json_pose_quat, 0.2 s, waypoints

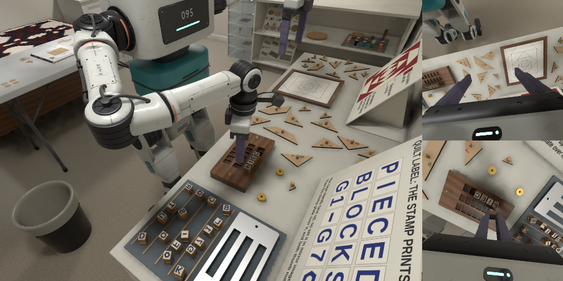R 424 -108 866, 0 0 -100, 46 -89 0, 18. L 339 340 1037, 0 0 -100, 0 100 0, 128. Base. Camera 691 -540 1387, -49 56 -67, 77 63 -4
{"right": {"position": [0.424, -0.108, 0.866], "rotation": [0.002, 0.972, 0.235, 0.000], "gripper": 0.018}, "left": {"position": [0.339, 0.340, 1.037], "rotation": [0.000, 0.001, -1.000, 0.000], "gripper": 0.128}, "base": [0.000, 0.000, 0.000]}

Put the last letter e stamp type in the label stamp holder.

{"right": {"position": [0.427, -0.090, 0.866], "rotation": [-0.001, 0.951, 0.310, 0.001], "gripper": 0.012}}
